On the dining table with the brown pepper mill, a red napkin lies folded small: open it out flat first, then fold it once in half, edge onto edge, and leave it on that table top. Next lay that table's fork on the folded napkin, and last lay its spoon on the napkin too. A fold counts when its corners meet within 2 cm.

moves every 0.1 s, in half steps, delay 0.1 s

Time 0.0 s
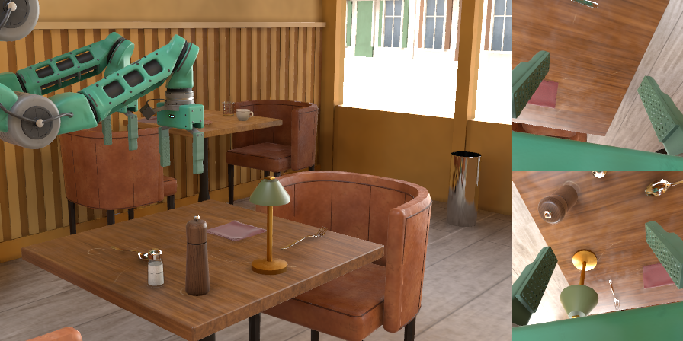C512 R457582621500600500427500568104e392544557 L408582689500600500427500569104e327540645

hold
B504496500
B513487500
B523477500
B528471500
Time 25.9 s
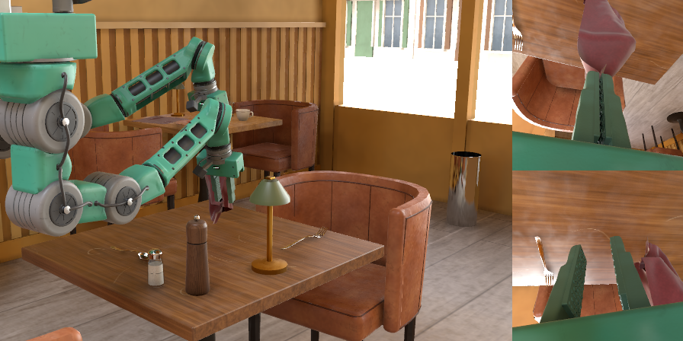C512 R478618673510596527407499537028e424589583 L472581711518596520427500568001e382559662

R477498481 L506452499505500496500
R489498491 L503478499
hold
hold
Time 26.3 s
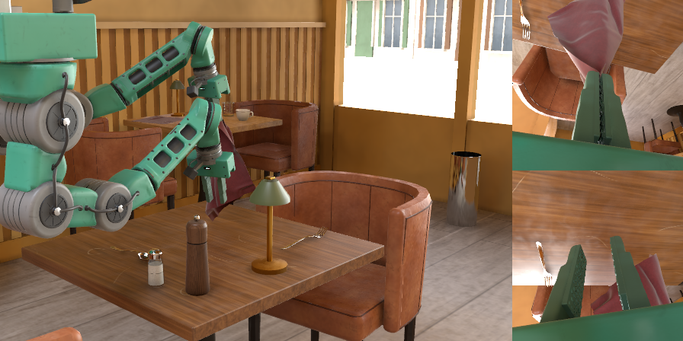C512 R474617670511596528406500535028e419591578 L473572710520595522427500568001e383554662

hold
hold
hold
hold
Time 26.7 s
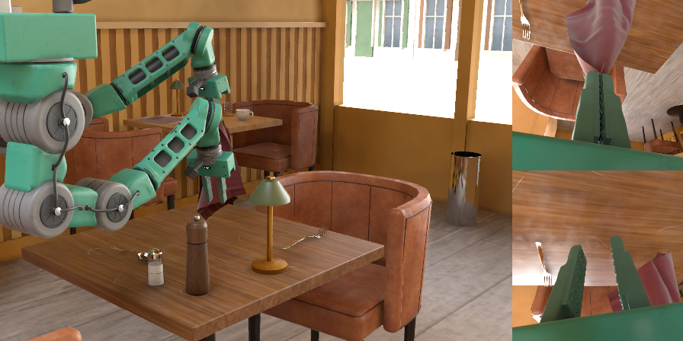C512 R474617670510596527406500535028e420591579 L473572711520595522427500568001e383554662

hold
hold
hold
hold
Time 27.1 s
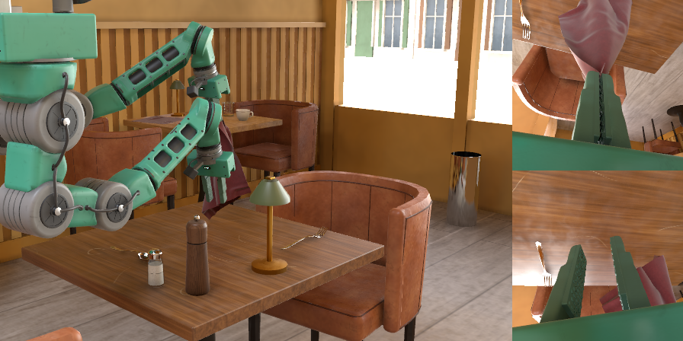C512 R474617670510596527406500535028e420591579 L473572711520595522427500568001e383554662

hold
hold
hold
hold
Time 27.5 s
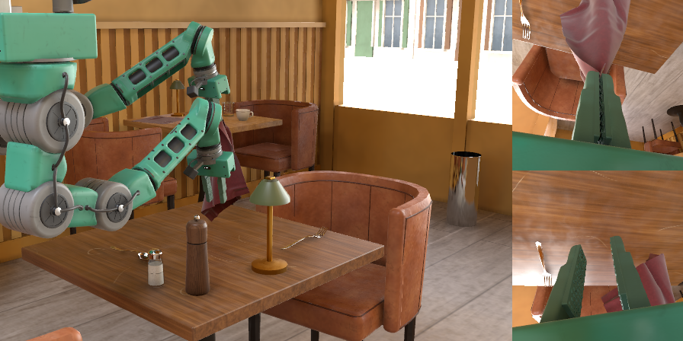C512 R474617670510596527406500535028e420591579 L473572711520595522427500568001e383554662

hold
hold
hold
hold
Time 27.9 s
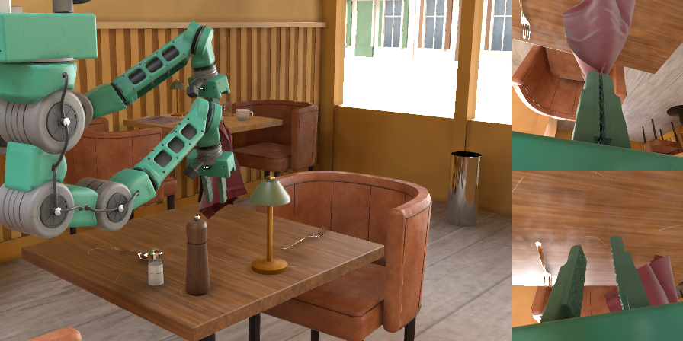C512 R474617670510596527406500535028e420591579 L473572711520595522427500568001e383554662

hold
hold
hold
hold
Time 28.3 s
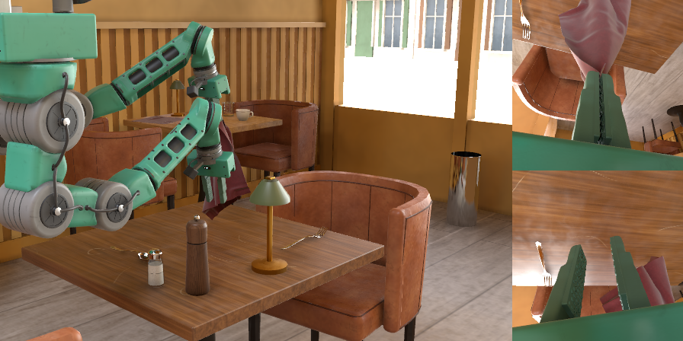C512 R474617670510596527406500535028e420591579 L473572711520595522427500568001e383554662

hold
hold
hold
hold
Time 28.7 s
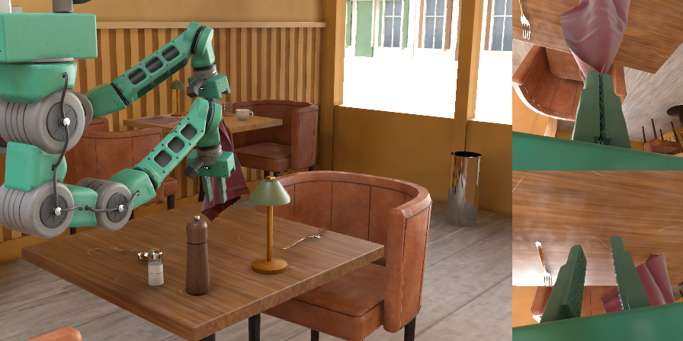C512 R474617670510596527406500535028e420591579 L473572711520595522427500568001e383554662

hold
hold
hold
hold
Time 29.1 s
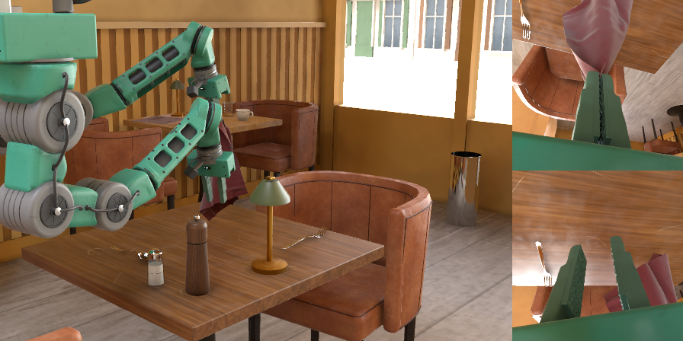C512 R474617670510596527406500535028e420591579 L473572711520595522427500568001e383554662

hold
hold
hold
hold
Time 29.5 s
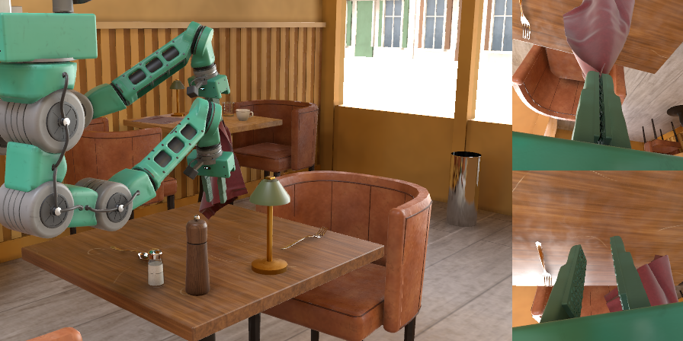C512 R474617670510596527406500535028e420591579 L473572711520595522427500568001e383554662

hold
hold
hold
hold
